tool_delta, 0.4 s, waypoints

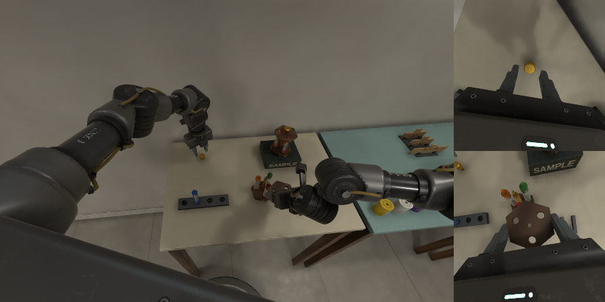R 186 614 309, -10 83 55, 98 0 18, 82. L -118 699 560, 0 100 0, 81 0 58, 42. Base. Head 15 51. Camera 756, 0 78 63, 100 0 0

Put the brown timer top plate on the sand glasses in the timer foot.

R508485491506500491495 L500500500 B500500500
